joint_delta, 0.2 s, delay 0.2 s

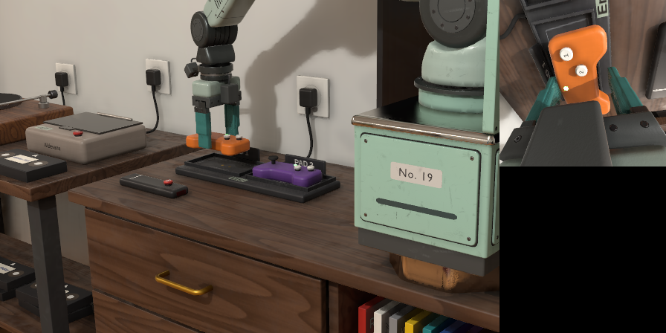R joints 6 69 -9 61 11 51 163, 618 -142 79, 0 0 -100, -1 100 0, 70. Camera -545 1039 487, 65 -71 -27, -74 -67 -4

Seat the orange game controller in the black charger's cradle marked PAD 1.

R513527501481502492488490
